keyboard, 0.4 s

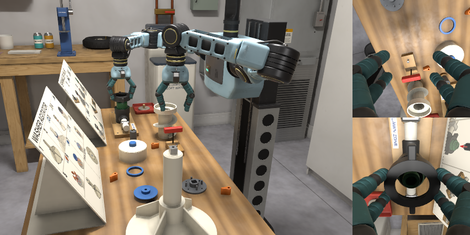R -231 426 1336, 0 100 -1, -96 -1 -28, 62, tips 19 -38 130, 19 41 131, -19 40 131, -19 -37 131. L 2 339 967, 0 100 1, -100 0 -2, 59, tips 19 38 131, 19 -38 131, -19 -38 131, -19 38 131. Base. Camera 568, 1 37 93, 100 -2 0

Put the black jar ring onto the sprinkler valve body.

R> a1 f10 w1 x15
